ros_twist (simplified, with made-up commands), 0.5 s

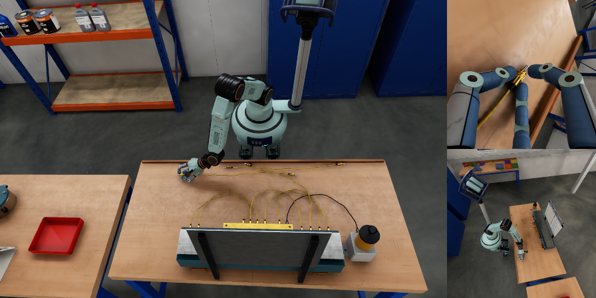R 337 -407 19, -3 -77 -64, -88 -29 38, 19, tips 0 -16 146, 16 9 146, -15 9 146. Base. Camera 1204 -18 1310, -62 -11 -78, -6 99 -10

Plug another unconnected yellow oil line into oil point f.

twist: {linear: {x: 0.000, y: 0.000, z: 0.000}, angular: {x: 0.00, y: 0.00, z: 0.00}}
gripper: {position: 0.009}
thumb: {thumb_x: 0.000, thumb_y: 0.012, thumb_z: -0.004}
index: {index_x: -0.009, index_y: -0.006, index_z: -0.004}
middle: {middle_x: 0.012, middle_y: -0.006, middle_z: -0.004}
cmd_vel: {linear: {x: 0.000, y: 0.000}, angular: {z: 0.000}}
